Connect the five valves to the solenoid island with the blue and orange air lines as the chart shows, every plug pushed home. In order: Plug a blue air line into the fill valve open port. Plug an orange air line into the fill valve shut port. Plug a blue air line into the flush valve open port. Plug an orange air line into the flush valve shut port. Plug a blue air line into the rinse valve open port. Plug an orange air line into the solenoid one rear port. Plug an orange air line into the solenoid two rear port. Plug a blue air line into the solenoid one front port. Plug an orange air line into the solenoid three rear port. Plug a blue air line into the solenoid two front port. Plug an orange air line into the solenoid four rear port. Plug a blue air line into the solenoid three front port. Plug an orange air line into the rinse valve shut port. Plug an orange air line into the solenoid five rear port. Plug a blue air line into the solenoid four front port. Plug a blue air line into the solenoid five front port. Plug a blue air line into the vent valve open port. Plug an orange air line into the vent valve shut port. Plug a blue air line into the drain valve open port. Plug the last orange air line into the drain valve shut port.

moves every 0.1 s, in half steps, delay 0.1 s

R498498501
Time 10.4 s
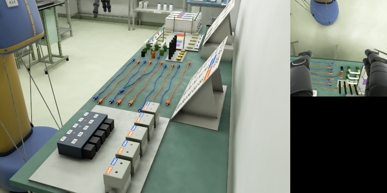C530 R436589664499600499527501596152t500408677i515590678m485590678e418473560

hold
R498500501
Re507498501
Re508494502
Re510492501
Re510494501
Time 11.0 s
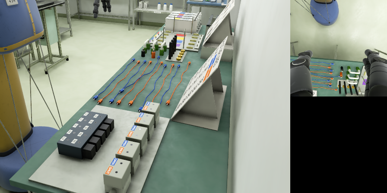C530 R436589664499600499527501596152t500408677i515590678m485590678e419472561

Re513490502
Re515490503
Re515488503
Re514488504
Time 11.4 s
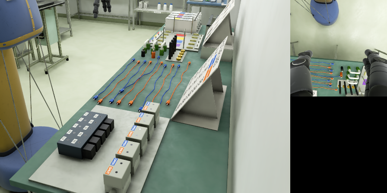C530 R436589664499600499527501596152t500408677i515590678m485590678e422469561

Re514488504
R496500502e514488504
Re514488504
R498498501e513488502
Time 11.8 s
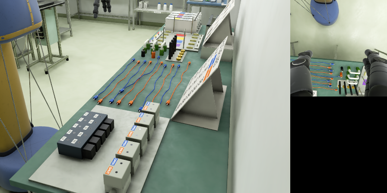C530 R435589664499600499526501596152t500408677i515590678m485590678e424465563

Re513488502
Re513488502
Re512486505
Re512486505
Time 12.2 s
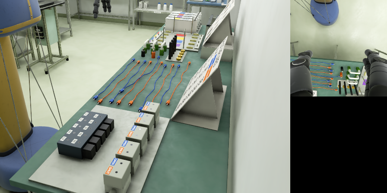C530 R436589664499600499527501596152t500408677i515590678m485590678e426462564

Re512488505
R498496501e511490503
Re507492501
Re504496500
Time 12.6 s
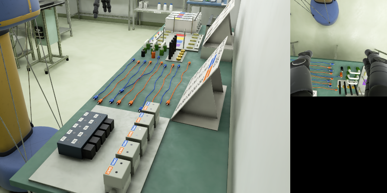C530 R436589664499600499526501596152t500408677i515590678m485590678e428459565

Re504498500
hold
hold
hold
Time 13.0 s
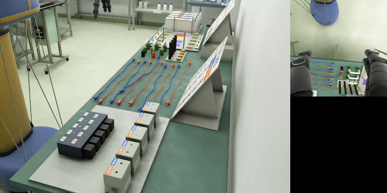C530 R436589664499600499526501596152t500408677i515590678m485590678e429458565

hold
hold
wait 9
R506498485t500501500i500499500m500499500
R515498465t500510500i500490500m500490500
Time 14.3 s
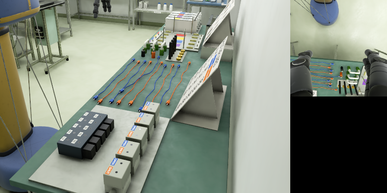C530 R436589664499600499526501596152t500408677i515590678m485590678e429458564

R525498441500506500500t500512500i500488500m500488500
R533498423500512500500t500511499i500489499m500489499
R544502405500518500500t500508499i500490499m500490499e495500412
R550506391500522500500t500506500i500489500m500489500e490502403
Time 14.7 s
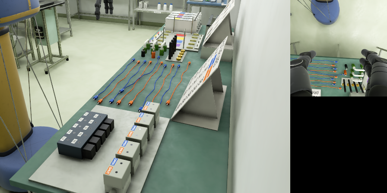C530 R442589650499600500532501595132t500422677i515576678m485576678e428458549

R551508388500526500500t500506500i500488500m500488500e488510399
R551512385499528498500t500506500i500488500m500488500e488516402
R552512387499530498500t500507500i500488500m500488500e485516406
R551514388498530501500t500508500i500488500m500488500e483518409
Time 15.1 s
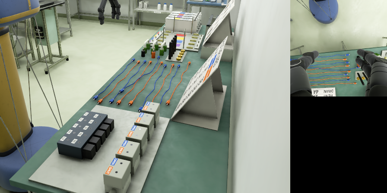C530 R453592625500600500550500587110t500430677i515562678m485562678e425460527

R552514390498532501500t500509500i500488500m500488500e480518417
R552514390497534499500t500509500i500488497m500488497
R553514392499534498500t500509500i500488491m500488491
R552516390499534498500t500509500i500487485m500487485
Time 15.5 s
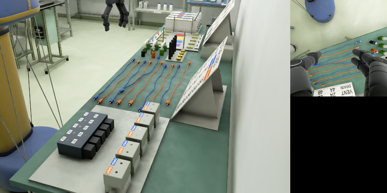C530 R465595601499600500570501572084t500440677i515546676m485546676e420465509

R552516390499536498500t500509500i500488486m500488486e477524433
R552514390499536498500t500511495i500489491m500489491e476518440
R552514390497536499500t500512490i500490496m500490496e477520444
R552516390497538499500t500512486i500494499m500494499e478526448
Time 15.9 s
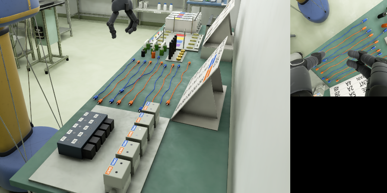C530 R476599576499600500586500551055t500453674i515531661m485531661e414469495

R552520390499538498500t500513487i500495500m500495500e480530451
R552520390499538498500t500510491i500495500m500495500e482532455
R550522391499536498500t500507496e486534462
R550524391499536498500t500505499e490536469
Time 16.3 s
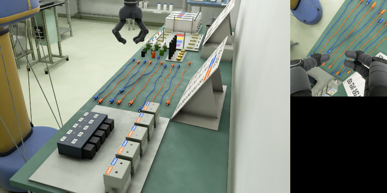C530 R487604551499600500597501525033t500468659i515524660m485524660e410475485

R551528393499536498500t500505500e493538474
R549530394499538498500e496540480
R550534395499536498500t500505499i500498499m500498499
R548542396497534499500t500501500i500499500m500499500
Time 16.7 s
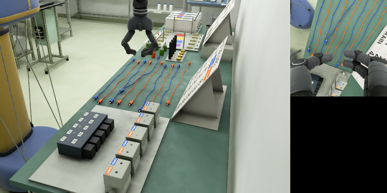C530 R498610527499600501600501497026t500474658i515522660m485522660e408483480

R546554400497532499500t500503499i500497499m500497499
R542566409498530496500t500501500i500501500m500501500e513564502
R536578424498522496500e517568511
R530582438498514496500t500500501e520570516
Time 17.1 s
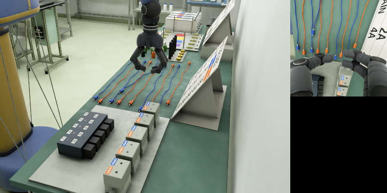C530 R508623506499600501597501474022t500476658i515521660m485521660e410495481

R521580455e519568522
R516568466e517556523
R510548481e514546517
R507522487e509528513
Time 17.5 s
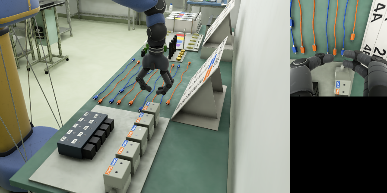C530 R512640496499600501595501470023t500476659i515522660m485522660e413505484

R500518496e508526511
R500508500e507518510
R499504503e507518510
Re507512508
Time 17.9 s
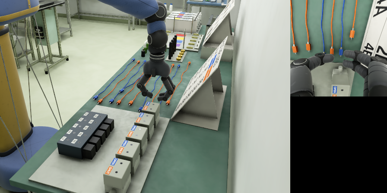C530 R513644494500600500596500470023t500476659i515522660m485522660e413508484

hold
hold
hold
R496498502
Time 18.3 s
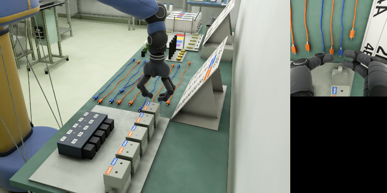C530 R513643494500600500596500470023t500476659i515522660m485522660e413508484

hold
hold
R497496504
R496494505
hold
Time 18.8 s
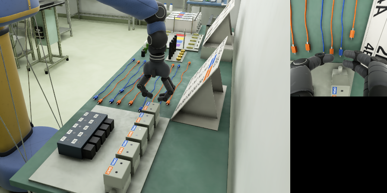C530 R513644494500600500596500471023t500476659i515522660m485522660e413508484

hold
hold
R504510503502500508500t500501500i500499500m500499500
R509522504504498516500
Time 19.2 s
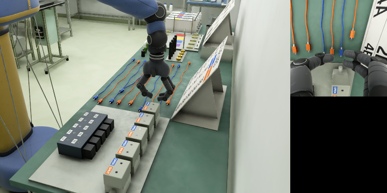C530 R513644494498600501596502471023t500476659i515522660m485522660e415509486

R511530508503498519500
R509528504502500520500
R505526504502500517500
R501522506
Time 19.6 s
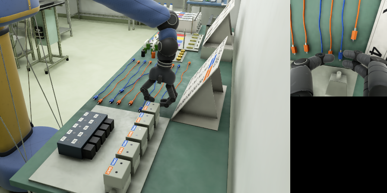C530 R515651495484599505594516471022t500477659i515521660m485521660e426522507

R497518504500498504500
R493512499
R496504505
R494500501
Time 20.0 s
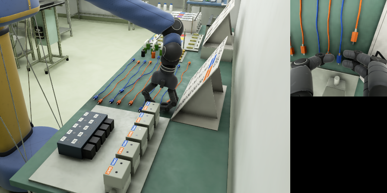C530 R516654495483598505594518472022t500477659i515521660m485521660e428528514

R493500504
hold
hold
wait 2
R490496503
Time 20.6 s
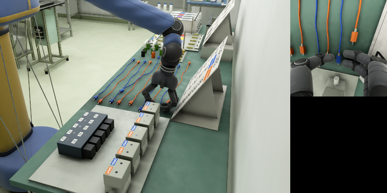C530 R516655495482598505594518472022t500477659i515521660m485521660e428528515

R489496504
hold
R490496503
hold
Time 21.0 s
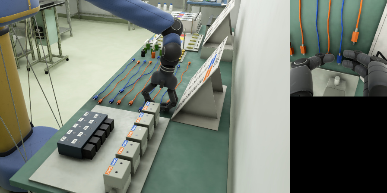C530 R515654495483598505594518473022t500477659i515521660m485521660e427527513

hold
R492504502
R492512502
R492514502
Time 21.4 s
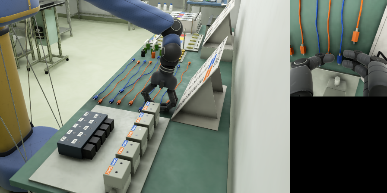C530 R515656495482598505594518472021t500477658i515521660m485521660e427529514

R492510502
R493508504t500499501
R493508504t500498502
hold
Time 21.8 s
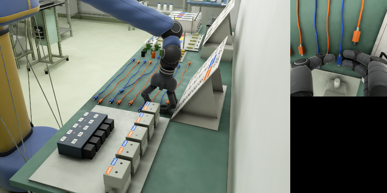C530 R515657495482598505594519472020t500479656i515521660m485521660e428530516

Rt500497503
Rt500496504
hold
Rt500495504
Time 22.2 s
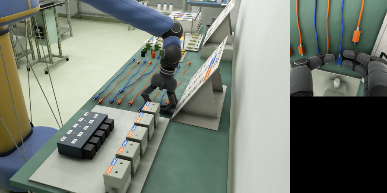C530 R515657495482598505594519472020t500479657i515521660m485521660e428531516

hold
R493504504t500495504
R494498506
R494496506t500503502i500496500m500496500
Rt500506500
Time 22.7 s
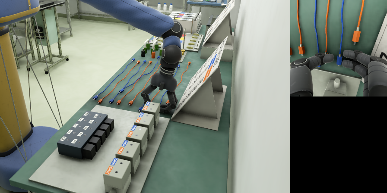C530 R515657495482598505594519472022t500476660i515521660m485521660e428530516

Ri500496501m500496501
R495494503t500505499i500496500m500496500
Ri500495500m500495500
Rt500503500i500495500m500495500
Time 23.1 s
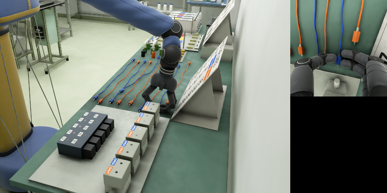C530 R515657495482598505594518472009t500484659i515515660m485515660e428529515

Rt500504500i500495500m500495500
Rt500499499i500495500m500501500
Ri500495500m500501500
Ri500495500
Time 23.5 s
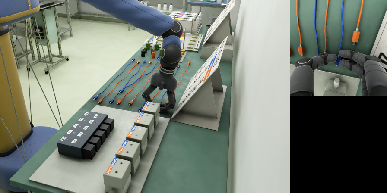C530 R515656495482598505594518472006t500483659i515510660m485514660e428529515

Ri500495500
Rt500504498i500498498m500497498
R493494504
R493488504t500505499i500498498m500496499
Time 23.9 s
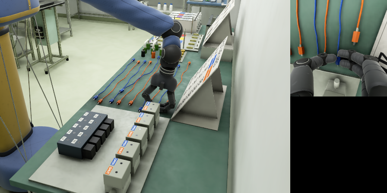C530 R515656495482598505594518473005t500484658i515508660m485514660e428529515

R492480502t500505498m500496499
R492472502
R492472502t500506498i500496498m500495498
R490478503t500506497i500495497
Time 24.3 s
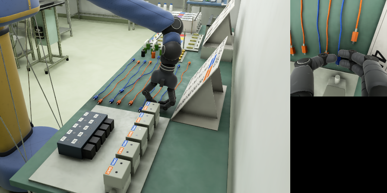C530 R515652495483598505594518472004t500484659i515508660m485513660e427525512

R493484504
R495488503t500507496i500494497m500494497
hold
Rt500508495i500493496m500493496
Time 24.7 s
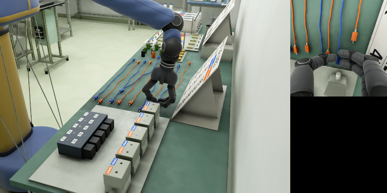C530 R516650495483598505594518472004t500485659i515508661m485513660e427523511

hold
hold
R491472500t500510494i500492495m500492496
R490444499501502497500
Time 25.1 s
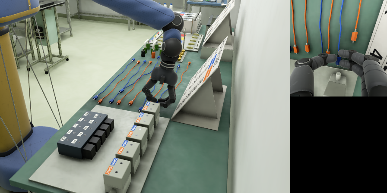C530 R515648495482598505594518473004t500485659i515508661m485513660e427522510

R490416494502504495500
R488404491503506494500t500511494i500491495m500491496
R488394486506508490500e464424426
R485394481508510486500t500512493i500490494m500490495e448422412
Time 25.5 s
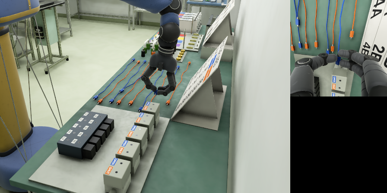C530 R514629493489599507594513469003t500485659i515508661m485513660e418505492

R484410475510510481500
R484434470513512477500t500513492m500489494
R483452468515514474500
R483462468517516473500t500514491i500489493m500488494
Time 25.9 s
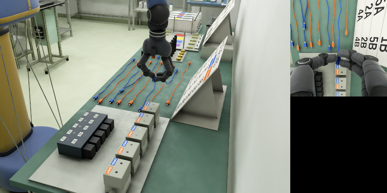C530 R511615487506599514592500461003t500485659i515508661m485513660e400495468

R483468468519518472500
R482474467520520471500
R481480465524524469500t500515490i500488492m500487493e387544409
R481488465529528466500e377554412
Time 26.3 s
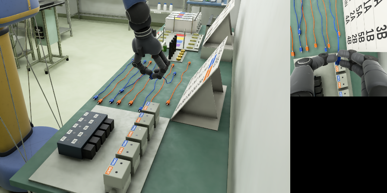C530 R508609480529592525584488447003t500485659i515508661m485513660e376500448

R481492465533532464500
R480498463539534463500t500516490i500487492m500486493
R481504465542532461500t500517489i500486491m500485492
R484510470543530463500
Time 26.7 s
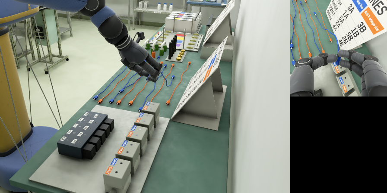C530 R506609473558573536565485426003t500485659i515507661m485513660e349514433

R489514476542526464500
R494518485540520465500t500518488i500485491m500484492e432582487
R497524490537516464500e455580497
R503528496535514463500
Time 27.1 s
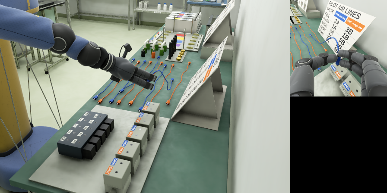C530 R505611469578546542550494413002t500485659i515507661m485513660e334530429

R507536501531512460500
R510538506526508461500
R510538506520506462500
R508532507516506466500
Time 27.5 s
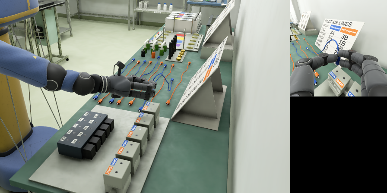C530 R508618469589516543544498410002t500485659i515507661m485512661e333548433

R503528505512504475500
R500520504508504485500
R497516504504502491500e504548520
R499508503502502495500e500540516
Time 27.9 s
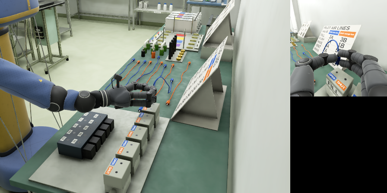C530 R509622470591503542542499409002t500485659i515507661m485513661e334559438

Re500530512
hold
R499498503499500498500
hold
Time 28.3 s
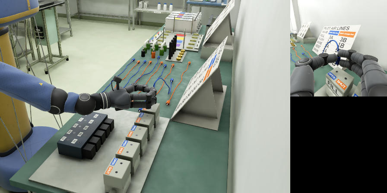C530 R509623470591502541541498409002t500485659i515507661m485513661e333562439

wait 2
Rt500519487i500485490m500483491
hold
R499496503
R504496503
hold
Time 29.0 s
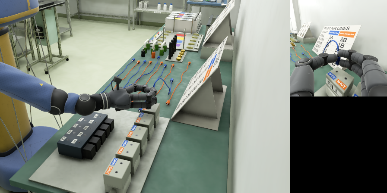C530 R509623470591502541541498409002t500485659i515507661m485513661e334563439

hold
hold
R496510505498500496500e498530513
R496526505497500495500e498546522
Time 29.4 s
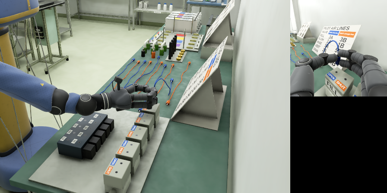C530 R510623470591501541541497409002t500485659i515507661m485513661e333565440

R497528504e503540521
R501516502
R503510505
R506502506
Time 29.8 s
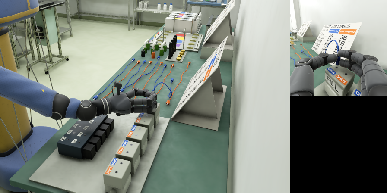C530 R510629470591500541541496409002t500485659i515507661m485513661e334570442

R506498506
R505500504
R501502502
R498504501
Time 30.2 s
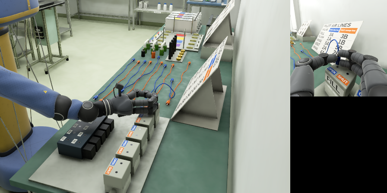C530 R511630471591500541541496409002t500485660i515507661m485513661e335571443

R496506502
R496510500
hold
hold
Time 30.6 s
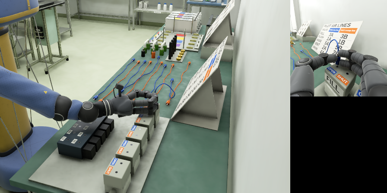C530 R511630471591499541541496409002t500485660i515507661m485512661e335571444

R496510502
R496506502
R496496502
R497486504
